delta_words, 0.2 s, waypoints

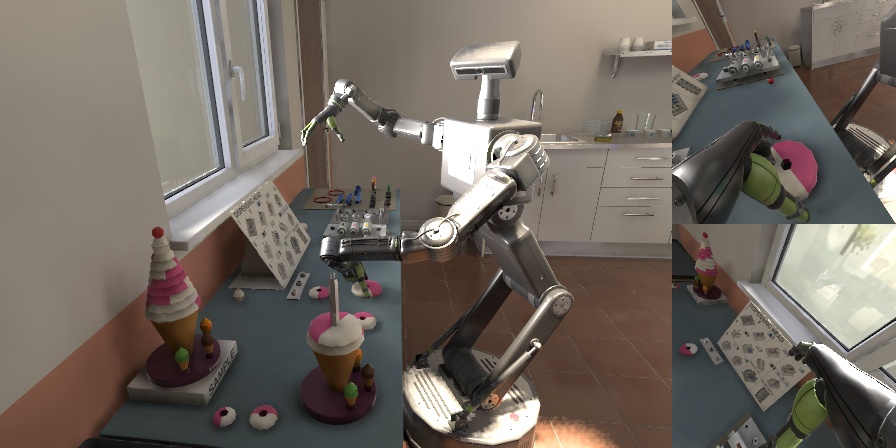R -52 234 1499, 5 98 -18, -95 -1 -30, 96, tips 15 -26 115, 21 119 116, 4 120 117, -13 120 113, -28 116 93. L 72 627 1111, 43 90 -2, -2 -1 -100, 72, tips 15 12 123, 16 -106 123, 7 -43 74, -10 -40 66, -21 -38 60. Base. Camera 648, -1 35 94, 100 4 0

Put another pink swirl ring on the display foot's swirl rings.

R right 0 close 1t500500500i500501500m500501500l500500500 L down 6 near 1 tipaway 0 close 1t500500500i500500501m500500501r500500500l500500501 B500500500
